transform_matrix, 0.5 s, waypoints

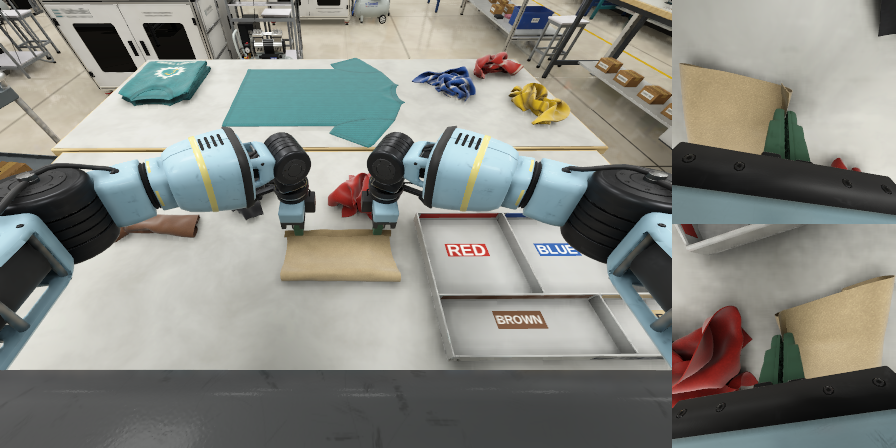R 540 -99 858, 0 0 -100, -100 1 0, 2. L 538 89 858, 0 0 -100, 100 1 0, 2. Base. Head 0 52. Camera 160 0 1362, 62 0 -79, 0 -100 0
right matrix: -0.012 -1.000 0.003 0.540 -1.000 0.012 -0.002 -0.099 0.002 -0.003 -1.000 0.858; gripper: 0.002
left matrix: -0.009 1.000 -0.002 0.538 1.000 0.009 0.002 0.089 0.002 -0.002 -1.000 0.858; gripper: 0.002
base: 0.000 0.000 0.000
head: 0.000 0.908

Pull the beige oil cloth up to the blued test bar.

right matrix: -0.013 -1.000 0.003 0.545 -1.000 0.013 -0.002 -0.099 0.002 -0.003 -1.000 0.851; gripper: 0.005
left matrix: -0.009 1.000 -0.002 0.545 1.000 0.010 0.002 0.088 0.002 -0.002 -1.000 0.852; gripper: 0.005
head: -0.001 0.907
